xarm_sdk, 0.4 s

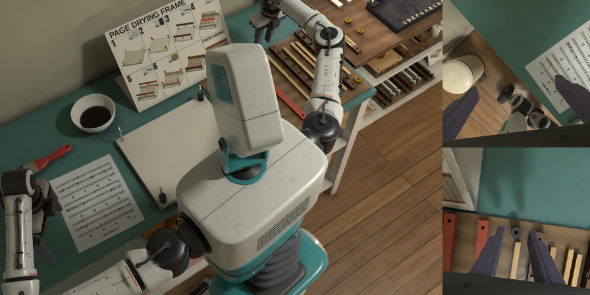R 575 -562 82, 17 -2 -98, -12 -99 0, 39. L 353 405 214, 0 0 -100, 77 -64 0, 128. Base. Camera -356 416 1438, 42 -35 -84, -66 -75 -2
right.set_servo_cartesian([574.7, -562.5, 82.3, -179.9, -10.1, -7.1])
right.set_gripper_position(256)
left.set_servo_cartesian([353.0, 405.5, 213.5, 179.9, 0.0, 50.4])
left.set_gripper_position(850)
base.move(0.0, 0.0, 0.0)

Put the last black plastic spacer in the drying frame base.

right.set_servo_cartesian([574.7, -562.8, 74.4, -180.0, -10.2, -7.1])
left.set_servo_cartesian([353.0, 405.4, 213.5, 179.9, 0.0, 50.4])
